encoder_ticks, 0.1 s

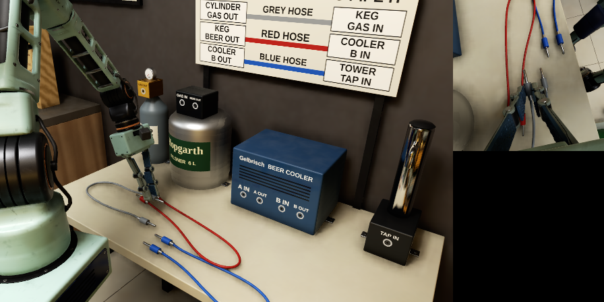R joints -35 38 -29 113 0 41 116, 443 -3 840, -9 -33 -94, -96 27 0, 15. Torso joints 330. Base. Camera -338 -428 1358, 88 24 -41, 27 -96 3
1647,2486,1715,3335,2043,2517,3373,15,330,0,0,2048

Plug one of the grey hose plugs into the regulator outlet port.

1626,2457,1724,3306,2003,2545,3321,0,330,0,0,2048
